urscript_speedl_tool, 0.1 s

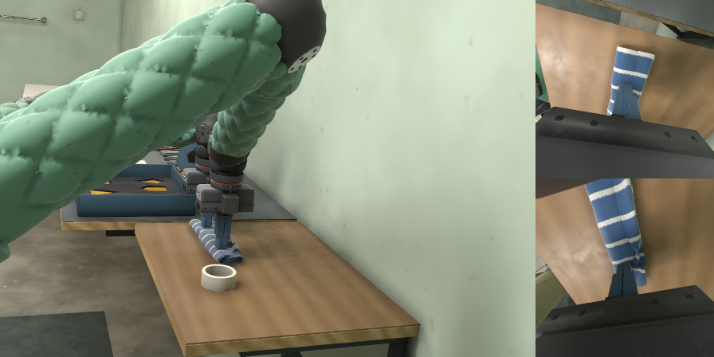R -49 444 1190, 1 100 1, 94 -1 33, 0. L -92 443 1313, 2 100 1, 95 -2 32, 0. Camera 476, 3 24 97, 99 -11 0

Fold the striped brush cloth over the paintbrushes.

speedl(in_tool([0.001, 0.003, -0.005, 0.00, 0.00, 0.00]), a=5) # right
rq_move(236) # right
speedl(in_tool([0.001, 0.005, 0.004, 0.00, 0.00, 0.00]), a=5) # left
rq_move(236) # left
